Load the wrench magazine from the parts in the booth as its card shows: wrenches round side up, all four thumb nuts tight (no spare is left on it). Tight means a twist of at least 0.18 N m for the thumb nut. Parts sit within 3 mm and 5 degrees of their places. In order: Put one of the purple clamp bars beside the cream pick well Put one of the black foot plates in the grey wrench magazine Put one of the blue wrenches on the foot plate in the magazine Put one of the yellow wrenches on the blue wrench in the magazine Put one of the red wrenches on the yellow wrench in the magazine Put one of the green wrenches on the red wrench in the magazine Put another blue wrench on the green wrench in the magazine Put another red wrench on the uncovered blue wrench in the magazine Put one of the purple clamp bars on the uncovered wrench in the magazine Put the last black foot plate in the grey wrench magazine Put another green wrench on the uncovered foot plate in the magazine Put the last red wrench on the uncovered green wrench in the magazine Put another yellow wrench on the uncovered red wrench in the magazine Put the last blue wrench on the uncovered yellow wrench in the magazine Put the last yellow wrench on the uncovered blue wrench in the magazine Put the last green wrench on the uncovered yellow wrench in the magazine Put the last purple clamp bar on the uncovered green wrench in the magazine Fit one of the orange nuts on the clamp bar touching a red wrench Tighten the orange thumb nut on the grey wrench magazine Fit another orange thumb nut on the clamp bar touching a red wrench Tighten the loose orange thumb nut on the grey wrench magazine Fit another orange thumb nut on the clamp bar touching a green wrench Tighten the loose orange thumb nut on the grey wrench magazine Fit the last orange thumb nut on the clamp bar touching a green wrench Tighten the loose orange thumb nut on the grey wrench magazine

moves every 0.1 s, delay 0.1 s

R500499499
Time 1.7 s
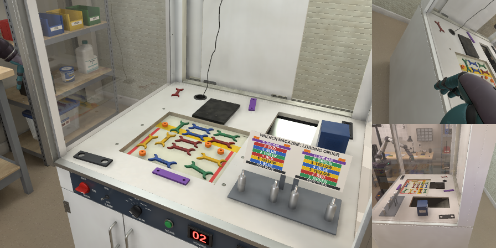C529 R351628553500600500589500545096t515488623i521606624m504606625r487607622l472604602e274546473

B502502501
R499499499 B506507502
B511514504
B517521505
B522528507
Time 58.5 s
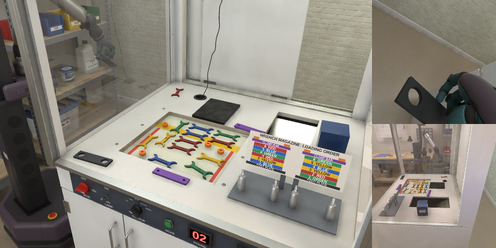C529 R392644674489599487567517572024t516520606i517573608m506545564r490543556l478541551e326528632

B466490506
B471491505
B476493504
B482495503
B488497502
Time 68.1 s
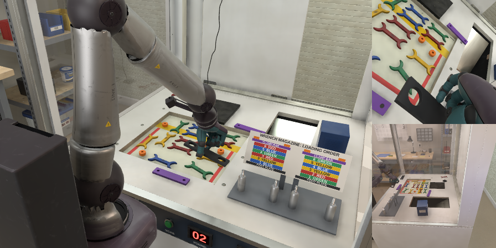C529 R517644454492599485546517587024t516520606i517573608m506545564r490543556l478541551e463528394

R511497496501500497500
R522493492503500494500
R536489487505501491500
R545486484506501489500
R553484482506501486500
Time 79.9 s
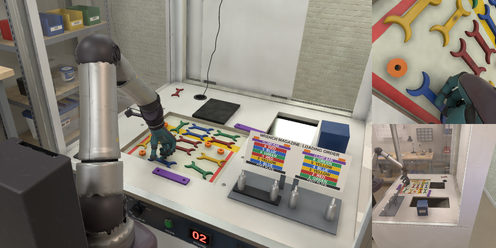C529 R478677489495584445547550573016t517524606i518565606m506543574r490540566l478539559e450560433

R503503510t500503500
R504502513t500503499i500500501m500500499r500500499
R505502512t500501500i499505503
R505500509i499506504
R503495505503500498500i498509505
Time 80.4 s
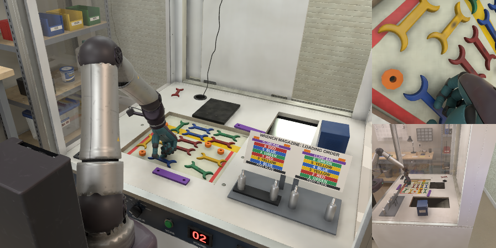C529 R480678494495584446547550573008t517529606i519560605m506543574r490540566l478539559e451563436

R502490501506500496500i498509505m500500501
R501488500511500492500i498509504
R501489500516500490500
R501492502518500488500i500499499
R502495503519500488500i501496498
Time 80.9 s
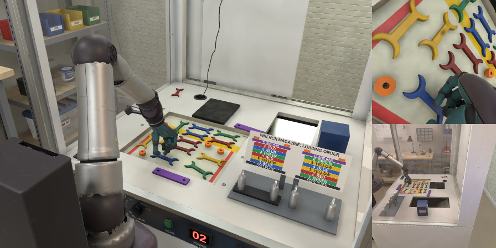C529 R481675496502589455551537578013t517528606i517570610m506543575r490540566l478539559e447560432

R503498505519500488500i501496498
R502499505519500488500
R501499504517500490500
R500498503514500492500
R501498501509500495500
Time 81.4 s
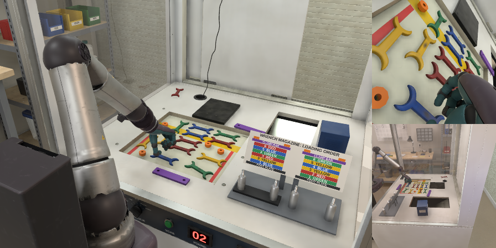C529 R482674499519596481555506583012t517528606i518566608m506543575r490540566l478539559e432560427

R501499500504500497500
hold
hold
hold
R500504499
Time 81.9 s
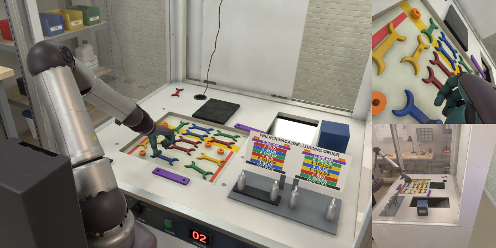C529 R482674500523597488555497583012t517528606i518566608m506543575r490540566l478539559e424563427

R501509498
R501515498
R500518497
R500516498
R500513498
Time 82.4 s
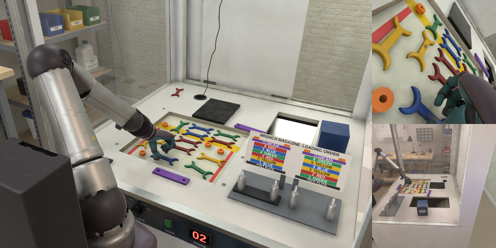C529 R482680500523597488555497583012t517528606i518566608m506543575r490540566l478539559e421567431

hold
R500503499
Rt500499500
Rt500502499i500496499m500500499
Rt501506498i501493497m500500497r500500497l501500498
Rt501508498i502491497
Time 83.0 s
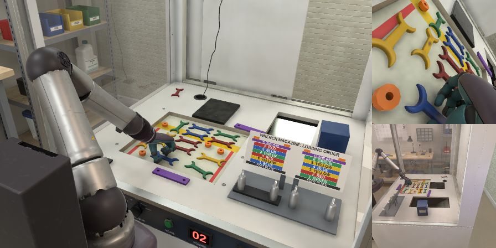C529 R482682500523597488555497583011t517528606i518565607m506543574r490540566l478539559e420568433

Rt501508498i501493498m500500497r500500497l501501497
Rt501506499i501495499m500500497r500500497l501501497
R501500498t501506498i501494498m500500497
Rt501507498i501493498m500500497r500500497l500500498
R501501498500499500500t501507497i501492497m500500497r500501497l500500498
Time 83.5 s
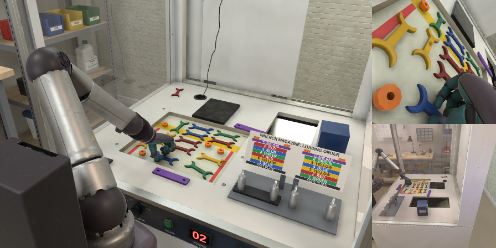C529 R482682500523597488555497583003t518534605i519560606m507543569r490540561l479540555e420568433

Rt501508497m500500497l500500498
R501500499500500500500i501492497m500500497r500501498l500501498
R500498499
R500494498m500501498r500501498l500501499
R500489498
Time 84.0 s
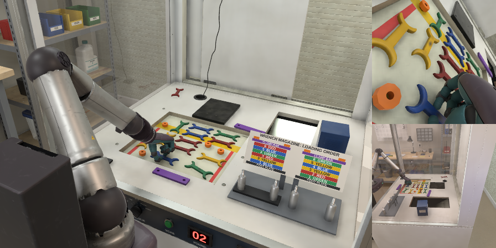C529 R482682500523597488555497584002t518534605i518559607m507543565r490541558l478541552e421568432

R500482499t500505497i501494497m500501498l500501499
R500476500t500503498i501497498m500501499r499501499
R500478500
R500485499
Rt500503499m500500501r500501500
